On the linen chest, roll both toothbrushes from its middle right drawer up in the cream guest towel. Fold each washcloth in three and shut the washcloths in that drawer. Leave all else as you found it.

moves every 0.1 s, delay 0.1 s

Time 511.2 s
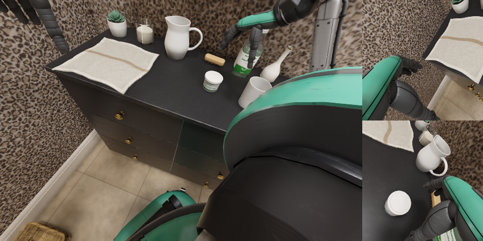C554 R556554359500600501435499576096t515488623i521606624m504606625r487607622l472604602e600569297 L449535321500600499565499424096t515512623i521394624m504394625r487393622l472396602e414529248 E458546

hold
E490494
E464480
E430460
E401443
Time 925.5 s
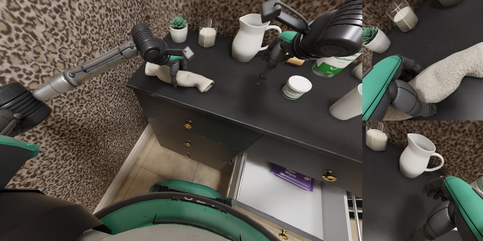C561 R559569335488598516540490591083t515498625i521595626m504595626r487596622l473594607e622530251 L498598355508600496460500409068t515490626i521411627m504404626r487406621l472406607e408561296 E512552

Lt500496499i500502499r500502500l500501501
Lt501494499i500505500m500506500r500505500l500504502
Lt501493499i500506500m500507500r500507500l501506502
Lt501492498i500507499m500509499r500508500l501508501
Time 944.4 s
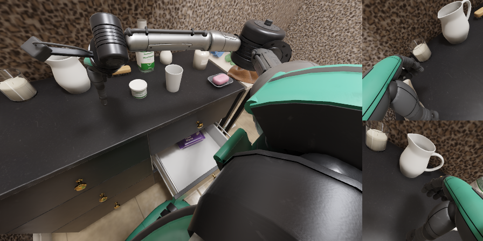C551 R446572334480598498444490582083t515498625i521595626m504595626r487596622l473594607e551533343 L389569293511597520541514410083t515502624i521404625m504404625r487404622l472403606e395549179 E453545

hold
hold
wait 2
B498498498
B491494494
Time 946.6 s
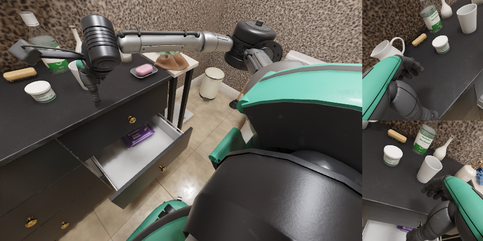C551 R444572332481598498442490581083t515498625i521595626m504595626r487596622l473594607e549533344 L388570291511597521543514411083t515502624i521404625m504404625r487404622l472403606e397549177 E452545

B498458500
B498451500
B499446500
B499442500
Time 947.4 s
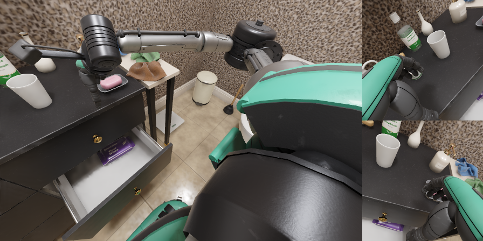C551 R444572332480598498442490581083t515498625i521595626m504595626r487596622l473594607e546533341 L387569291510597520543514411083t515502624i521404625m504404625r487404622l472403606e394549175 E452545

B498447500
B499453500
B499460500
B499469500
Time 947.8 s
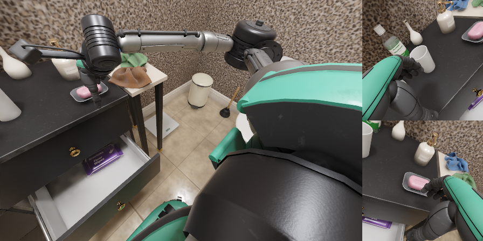C551 R444572332480598498442490581083t515498625i521595626m504595626r487596622l473594607e547533342 L387569291510597520543514411083t515502624i521404625m504404625r487404622l472403606e394549175 E452545

L499500498500500500500 B499478500
B500488500
hold
hold
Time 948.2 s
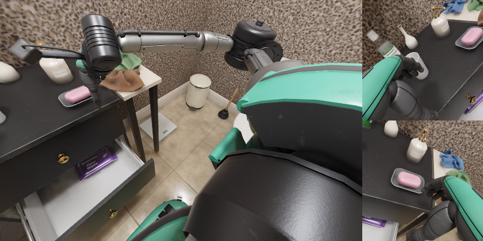C551 R444572332480598498442490581083t515498625i521595626m504595626r487596622l473594607e548533343 L387569290510598520542514411083t515502624i521404625m504404625r487404622l472403606e395549176 E452545

hold
hold
hold
hold
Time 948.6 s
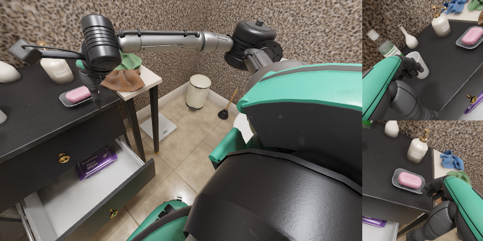C551 R444572332480598498442490581083t515498625i521595626m504595626r487596622l473594607e549533344 L388569290510597520543514411083t515502624i521404625m504404625r487404622l472403606e396549177 E452545

hold
hold
B500498500
B501490500
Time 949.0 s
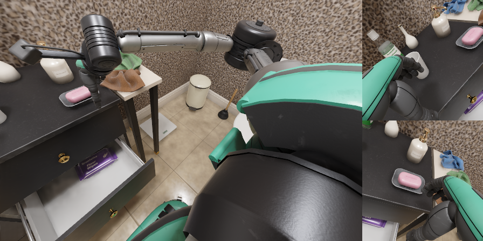C551 R444572332480598498442490581083t515498625i521595626m504595626r487596622l473594607e549533344 L388569290510597520543514411083t515502624i521404625m504404625r487404622l472403606e396549177 E452545

B502480500
B503469500
B504459500
B506451500
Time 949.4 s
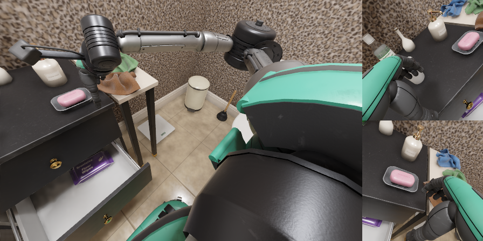C551 R444572333480598498442490581083t515498625i521595626m504595626r487596622l473594607e548533343 L388569291510597520543514411083t515502624i521404625m504404625r487404622l472403606e395549176 E452545

B506444500
B506438500
B507434500
B508433500
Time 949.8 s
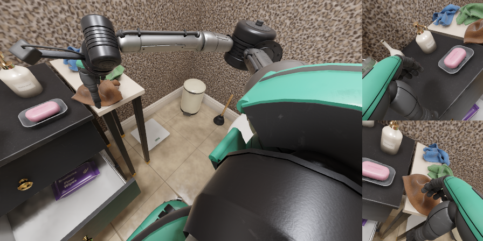C551 R444572332480598498442490581083t515498625i521595626m504595626r487596622l473594607e547533341 L388569291510597520543514411083t515502624i521404625m504404625r487404622l472403606e394549174 E452545

B507433500
B507434500
B506438500
B506444500
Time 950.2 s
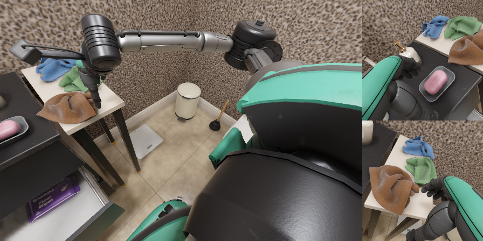C551 R444572332480598498442490581083t515498625i521595626m504595626r487596622l473594607e547533341 L388569290510597520543514411083t515502624i521404625m504404625r487404622l472403606e394549174 E452545

B505451500
B504459500
B503469500
B502480500
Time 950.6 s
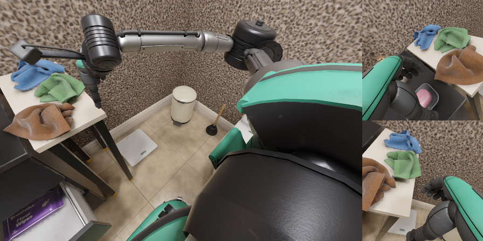C551 R444572332480598498442490581083t515498625i521595626m504595626r487596622l473594607e547533342 L387569290510598520543514411083t515502624i521404625m504404625r487404622l472403606e395549175 E452545

hold
hold
hold
hold
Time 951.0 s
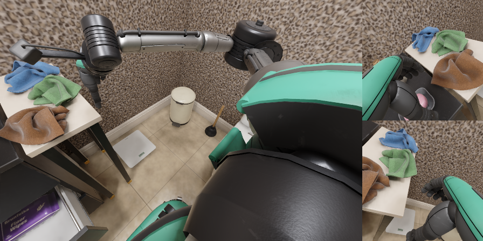C551 R444572332480598498442490581083t515498625i521595626m504595626r487596622l473594607e549533344 L388569291510597520543514411083t515502624i521404625m504404625r487404622l472403606e396549177 E452545

hold
hold
hold
hold
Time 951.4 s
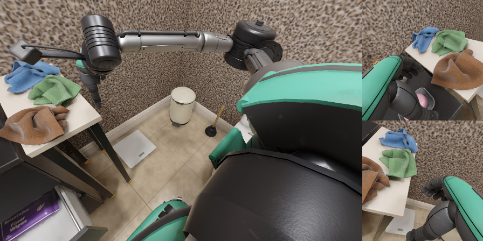C551 R444572332480598498442490581083t515498625i521595626m504595626r487596622l473594607e549533343 L387569290510597520543514411083t515502624i521404625m504404625r487404622l472403606e396549177 E452545

E501500
E514497
E541491
E576482
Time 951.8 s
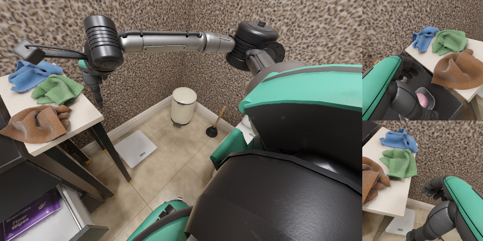C551 R446572334480598499444490582083t515498625i521595626m504595626r487596622l473594607e552533343 L389569293510597520540514410083t515502624i521404625m504404625r487404622l472403606e395549179 E453545

E609475
E632469
E641467
E635469
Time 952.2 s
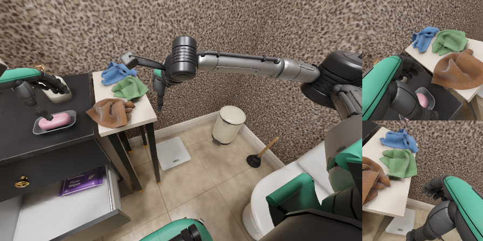C547 R495573346481598507485490598083t515498625i521595626m504595626r487596622l473594607e594534309 L426571334518597514498514401083t515502624i521404625m504404625r487404622l472403606e383550229 E479539

E615474
E582481
hold
hold
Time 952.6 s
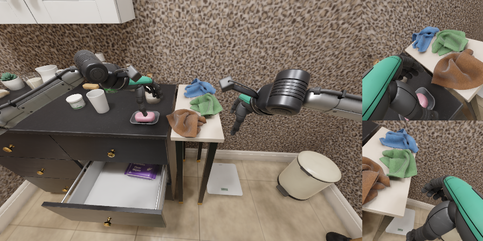C542 R547575336487598515530490595083t515498625i521595626m504595626r487596622l473594607e619536259 L480572356522597504454514412083t515502624i521404625m504404625r487404622l472403606e394552281 E506533

hold
hold
hold
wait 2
R498500498502499500500 L499499500499499499500
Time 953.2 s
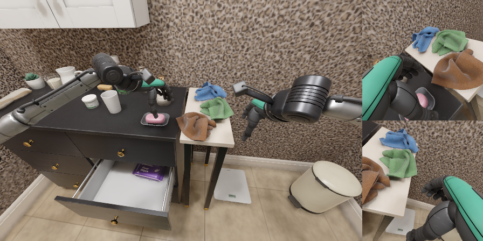C541 R552575334487598515534490593083t515498625i521595626m504595626r487596622l473594607e621536254 L485573357522597503450514414083t515502624i521404625m504404625r487404622l472403606e397553285 E508532

R495501496504498499500t500505500i500498500m500499499r500499500l499501499 L497499500499499497500m500501500
R491502494506496498500t500500499i500501500m500501500 L494498499498498495500
R487503493508495498500t500505501i500497501m500498500r500497500l499501500 L492497499497497493500t500499500i500501500r500501500l500501500
R485505492510494498500t500500499i500498500m500498500r500498500 L491497499497496492500
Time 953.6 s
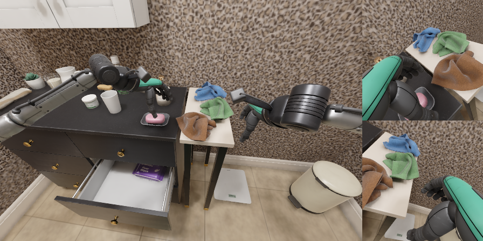C541 R549575333488597521530483594080t515500624i521595626m504595626r487595622l473592608e621537253 L484572356527596501453515413083t515502624i521404625m504405625r487404622l472403606e395553284 E508532

R484507491511494497500t500505501m500498500r500497500l500501500 L490497499497496491500t500498500l500501500
R483507491511493497500t500514500i500494500m500497500 L490497499496496491500i500501500m500501500r500501500l501502501
R482507492512493497500t500502500i500499500m500496500r500497500l500498501 L490497499495496490500t500498500m500500499r500501500l500500501
R482508494512492498500m500499500 L490497499496496490500t500499500i500501500m500501500l500502501
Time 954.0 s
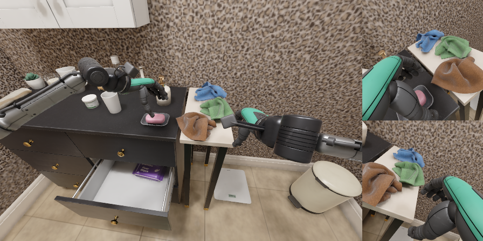C541 R542578330489593535521467592067t515509625i521590626m504592626r487592622l473593608e621540253 L480571356539592499460516410080t515500624i521406625m504405625r487405622l473405607e391553280 E508532

R482510495512492498500t500504500i500496500m500496500r500497500l500497501 L490497499496496490500i500501500m500501500r500501500l500501500
R482510496512494497500t500499500i500498500 L490497499496496490500l500499500
R482510497512495497500t500501500i500498500m500495500r500496500l500497501e492511510 L490497499496495491500i500501500m500502500r500501500
R481511498513496498500i500502500m500500499 L490497499496495491500i500501500r500501500
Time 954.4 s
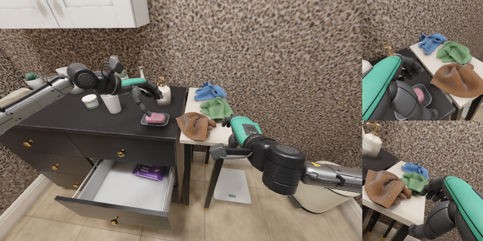C541 R535581329489586550511451586064t515509625i521588626m504588626r487589622l473590609e620545254 L477569356552585496468515406078t515499624i521406625m504406625r487406622l473407608e388552275 E508532

R481512499514498498500t500505500i500498500m500499500r500496500l500497500 L490497498496496490500t500498500m500501500r500502500l499500500
R481514499514499498500t500499499i500500499m500498500r500498500l500499500 L490497499496496490500t500499500i500501500m500501500r500501500l500501500
R480514499514499498500t500502499i500498499m500495500r500497500l500497500 L490497499496496490500t500498500i500501500r500501500l500501500
R480515499514499498500i500497500 L490498499495496490500t500499500i500501500m500501500
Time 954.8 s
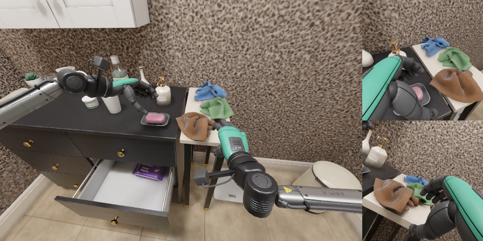C541 R527586329489575566507435575062t515510625i521587625m504586625r487585622l473587609e615552259 L473568355564577495477513404076t515498624i521408625m504408625r487407622l472407607e384551270 E508532

R480515500514499498500t500503500i500494500m500496500r500497500l500496500e480520515 L490497498496496491500i500501500m500501500r500501500l501502501
R482515500513499499500i500498500m500499500l500498500e481517513 L491498498496496492500i500501500
R484513500511499499500t500508500i500497500m500498500r500498500 L493498499497497493500
R488511500508499499500t500501500i500499500m500499500 L495498499498498494500l500499500
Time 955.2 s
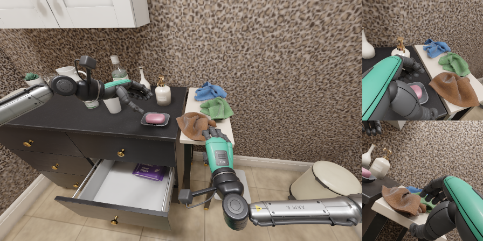C541 R519592329490561578505422562055t515512624i521583625m504581625r487582622l473583609e607561265 L470567355573568495484510402074t515498624i521409625m504409625r488408622l473408608e381549265 E508532

R491507500506499499500t500505500i500496500m500498500 L496499499498498496500
R495503500t500498500i500498500m500499500 L498499499499499498500
R499501500501500500500
hold
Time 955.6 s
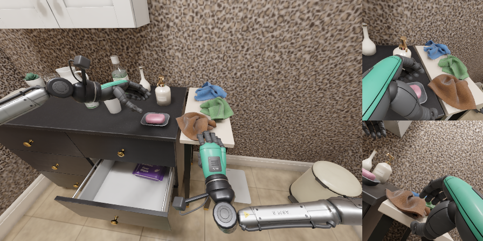C541 R516594330490556583504417556050t515515624i521580625m504580625r487581622l473583609e603565267 L468566355577564495486509401074t515498624i521409625m504409625r488408622l473408608e380547263 E508532

hold
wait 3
L501500500
hold
hold
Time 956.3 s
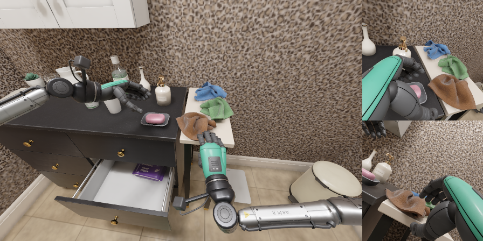C541 R516594330490556583504417556051t515514624i521580625m504580625r487581622l473583609e603565267 L468566355577564495486509401074t515498624i521409625m504409625r488408622l473408608e380548263 E508532

hold
R500501502501500500500l500499500
R500503505502500500500t500501500r500498500l500498500
R501506508503500500500t500505500i500497500m500499500
R502507510503500500500t500502500i500498500m500498500r500498500
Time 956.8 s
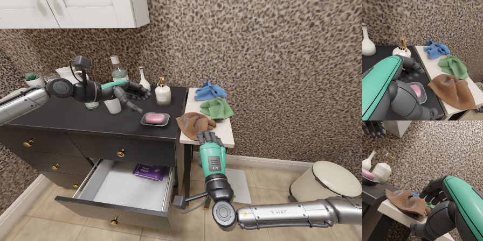C541 R516595331490554584504416554051t515514624i521580625m504580625r487580622l473582609e602565267 L469566355577564495486509401074t515498624i521409625m504409625r488408622l473408608e380548263 E508532

R502507512503500500500t500504500i500498500l500499500
R502505512503500499500t500499500i500499500m500498500r500498500
R502503513503500500500t500503500i500498500m500499500l500498500e497498504
R502502513503500500500t500499500i501500500e497497505
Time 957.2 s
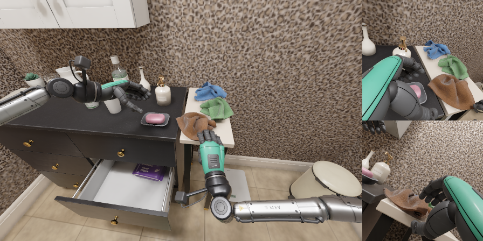C541 R517597336491550586503414551045t515517624i521577625m504578625r487578622l473581609e601567268 L469566355577564495486509401074t515498624i521409625m504409625r488408622l473408608e380548263 E508532

R502501514503500500500t500504500i500498500m500499500
R502501513t500499500i500499500m500501500r500499500
R502500511501500500500m500499500
R502500507501500500500
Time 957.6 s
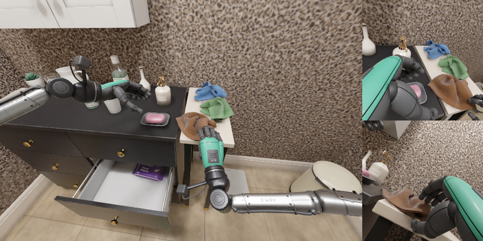C541 R518598342491547588503412548043t515518624i521576625m504577625r487577622l473579609e600566269 L469566355577564495486509401074t515498624i521409625m504409625r488408622l473408608e380548263 E508532

R501500504
hold
hold
Rt500502500i500497500m500498500r500497500l500498500
Rt500505500i500495500m500495500r500495500l500496500
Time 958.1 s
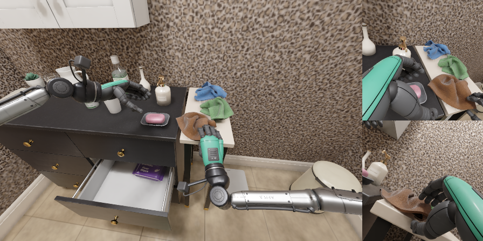C541 R518598344491547588503412547044t515517624i521576625m504576625r487577622l473579609e599566270 L468566355577564495486509401074t515498624i521409625m504409625r488408622l473408608e380548263 E508532

Ri500495500r500495500
Rt500504500m500496500r500496500l500496500
Rm500499500r500494500l500493500
Rt501509498i500495499m500498499l500493500
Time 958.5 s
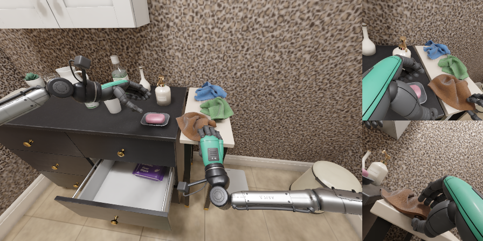C541 R518598343491547588503412547034t515522624i521570625m504571625r487571622l473574609e599566270 L468566355577564495486509401074t515498624i521409625m504409625r488408622l473408608e380548263 E508532

Rt500503500i500497500m500496500r500498500l500498500
Rt500503500i500496500r500497500l500496500
Rt499503501i500495501m500494501r500494500l500495500
Rt500510500i500490500m500490500
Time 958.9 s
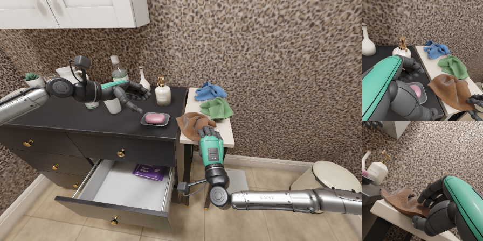C541 R518598343491547588503412547025t515527624i521566625m504567625r487566622l473568609e599566270 L469566355577564495486509401074t515498624i521409625m504409625r488408622l473408608e380548263 E508532

Rt500506499i500497499m500498499l500496500
Rt502518495i499490497m500494498r500495500l500494500
Rt503527489i499486495m500492497r500494500l500493500
Rt503525489i499485495
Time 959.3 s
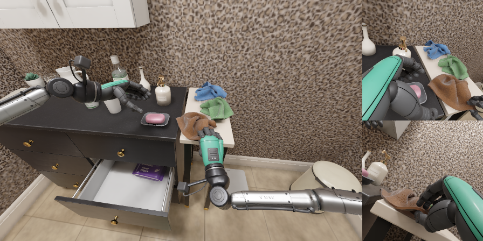C541 R518598343491547588503412547003t516540622i520557624m504560624r487559622l473561610e599566270 L469566355577564495486509401074t515498624i521409625m504409625r488408622l473408608e380548263 E508532

hold
Rt502521490i500486495m501495499r500498500l500498500
Rr500498500l500498500
Rt502521490i500485494m500494498r500498500l500498500
Rt502522489i499484494r500497500l500497500
Rt502523489m500494498
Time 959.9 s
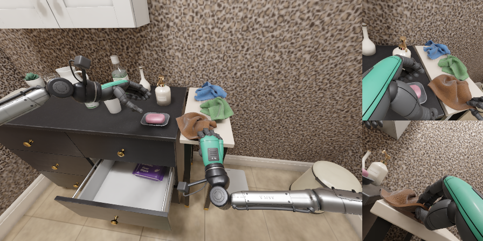C541 R518598343491547588503412547000t517542622i522557625m504555624r488554622l473556609e599566270 L469566355577564495486509401074t515498624i521409625m504409625r488408622l473408608e380548263 E508532

hold
Ri498483494m501494498r500499500l500499500
Rt502523489i497482493l500499500
R500496500499500500500r500499500
R500490500498500500500t502524488m500493497r500499500l500499500
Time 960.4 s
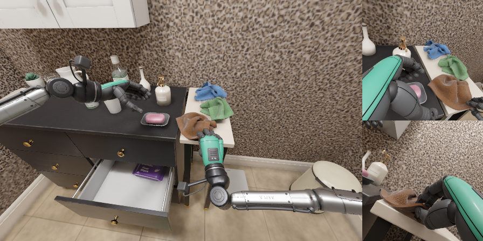C541 R518598343491547588503412547000t517543622i522556626m504554624r488551622l473553610e599566270 L469566355577564495486509401074t515498624i521409625m504409625r488408622l473408608e380548263 E508532

R501482501495500500500i499481492l500499500
R503475502493500501500r500499500e510483501
R503469502491500501500t504524488e511478501
R504464502490501501500e512477500
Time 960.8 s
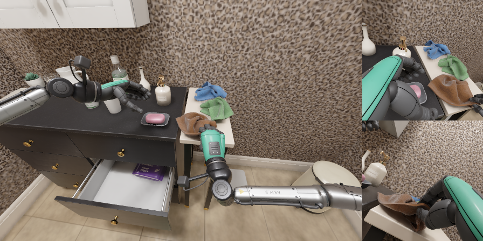C541 R518592344490552585504415553000t514543622i517557626m503554624r488550622l473552610e602562269 L468566355577564495486509401074t515498624i521409625m504409625r488408622l473408608e380548263 E508532

R505462502489501501500e511476499
R506462503489501501500l500499500e510476499
R507462504490501501500e509475499
R508463505490501501500
